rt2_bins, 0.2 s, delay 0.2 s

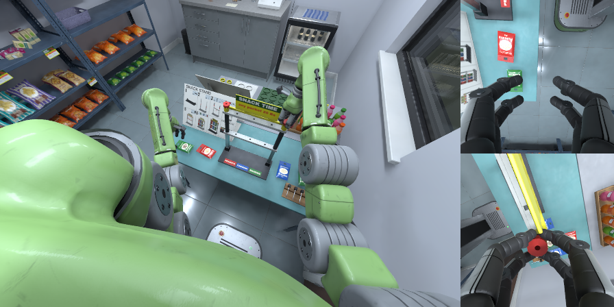R 616 -13 416, 0 0 -100, 94 -34 0, 3, tips 19 -8 146, 18 11 146, -18 9 146, -18 -9 146. L 405 464 288, 0 0 -100, -100 0 0, 45, tips 18 31 146, 18 -30 146, -18 -30 146, -18 30 146. Base. Camera 97 29 923, 47 21 -86, 40 -92 0

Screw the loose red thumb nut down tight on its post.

0 128 127 128 128 128 83 255 128 128 128 128 128 128 128 128 128 128 128 128 128 128 128 128 128 128 164 128 128 128 128 128 128 128 128 128 128 128 128 128 128 128
